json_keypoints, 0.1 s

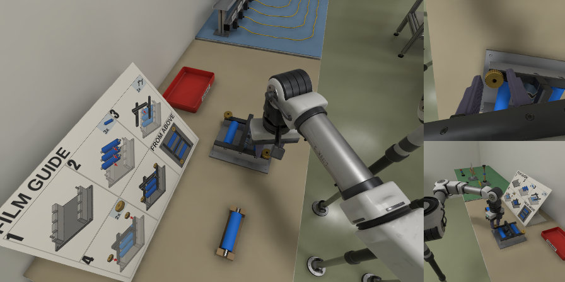R 567 99 73, 0 0 -100, 93 37 0, 37. Base. Camera 590 429 576, 22 -52 -82, -94 -33 -4
{"arm": {"points": [566.2, 98.3, 192.7, 540.1, 88.3, 72.6, 592.9, 109.1, 72.8]}, "base": [0.0, 0.0, 0.000]}

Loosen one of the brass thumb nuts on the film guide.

{"arm": {"points": [566.4, 98.9, 191.8, 538.3, 101.1, 71.8, 594.8, 96.2, 71.8]}, "base": [0.0, 0.1, 0.000]}
